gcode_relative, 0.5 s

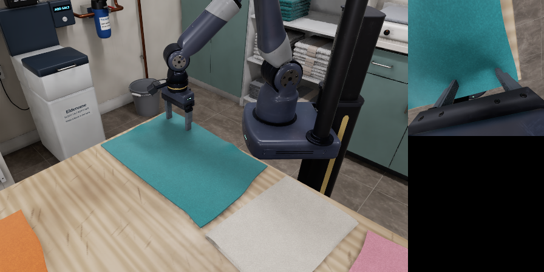R 414 98 16, 1 0 -100, 69 -72 1, 88. Camera 350 989 584, -2 -82 -58, -100 2 1

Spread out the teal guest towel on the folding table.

G91 G1 X-2.5 Y19.8 Z39.8 A0.2 B0.2 C-0.1 S88.0
